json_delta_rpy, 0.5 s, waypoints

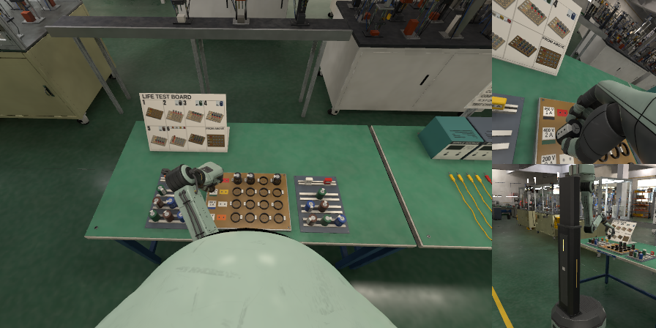R 553 149 136, -1 1 -100, 84 -54 -1, 25, tips 19 32 148, 31 77 150, 7 76 150, -14 52 67. Base. Head 0 55. Camera 102 0 928, 57 0 -82, 0 -100 0

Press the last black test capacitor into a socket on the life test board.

{"arm": {"position": {"x": 62.9, "y": -180.8, "z": -1.9}, "rotation": {"roll": -0.4, "pitch": -0.1, "yaw": 4.8}, "grip": 0.09, "thumb": {"thumb_x": 4.7, "thumb_y": 29.9, "thumb_z": -10.0}, "index": {"index_x": -2.6, "index_y": -17.1, "index_z": -6.0}, "middle": {"middle_x": 0.1, "middle_y": -12.2, "middle_z": -5.1}, "ring": {"ring_x": 0.0, "ring_y": -0.7, "ring_z": 0.1}}}
